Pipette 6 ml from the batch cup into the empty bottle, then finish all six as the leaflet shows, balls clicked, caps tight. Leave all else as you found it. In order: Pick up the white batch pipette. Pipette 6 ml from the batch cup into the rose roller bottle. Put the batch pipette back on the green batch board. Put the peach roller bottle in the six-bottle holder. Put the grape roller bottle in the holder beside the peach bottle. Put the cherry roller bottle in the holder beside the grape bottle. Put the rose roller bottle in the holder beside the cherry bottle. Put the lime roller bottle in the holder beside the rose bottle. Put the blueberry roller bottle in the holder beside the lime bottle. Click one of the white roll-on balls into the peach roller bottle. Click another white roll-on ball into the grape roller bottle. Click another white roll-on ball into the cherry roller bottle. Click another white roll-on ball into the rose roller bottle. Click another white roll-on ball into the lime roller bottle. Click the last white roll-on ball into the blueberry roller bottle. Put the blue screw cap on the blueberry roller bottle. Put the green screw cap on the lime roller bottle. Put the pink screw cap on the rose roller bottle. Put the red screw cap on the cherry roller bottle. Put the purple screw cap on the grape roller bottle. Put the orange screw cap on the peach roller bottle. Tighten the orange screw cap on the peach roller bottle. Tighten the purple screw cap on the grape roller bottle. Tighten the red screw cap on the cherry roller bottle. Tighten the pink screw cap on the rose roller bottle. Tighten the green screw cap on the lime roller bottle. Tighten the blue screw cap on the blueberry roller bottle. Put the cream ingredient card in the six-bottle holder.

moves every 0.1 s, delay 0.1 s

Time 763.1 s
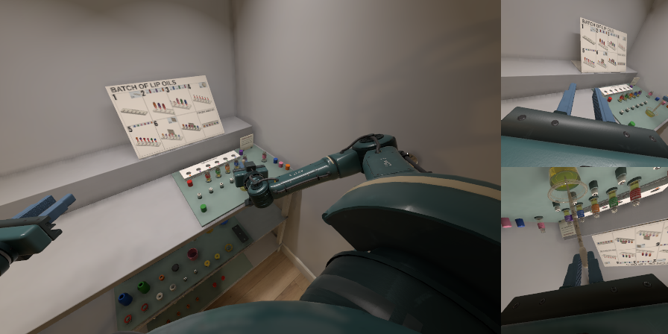C538 R496596380475523594403501475013e579555334 L397571313488514598599500513032e381515206 E463538

hold
hold
hold
hold
hold
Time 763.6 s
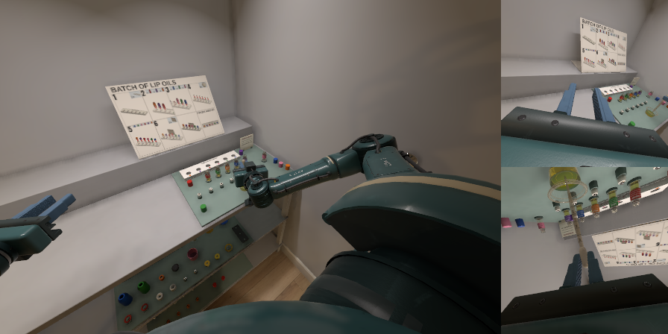C538 R496596380475523594403501475013e579555334 L397571313488514598599500513032e381515206 E463538

hold
hold
hold
hold
hold
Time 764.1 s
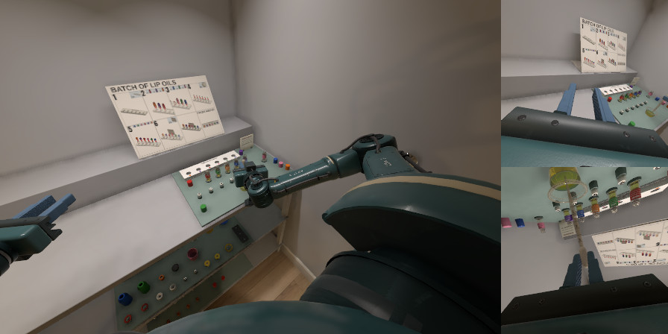C538 R496596380475523594403501475013e579555334 L397571313488514598599500513032e381515206 E463538

hold
hold
hold
hold
hold
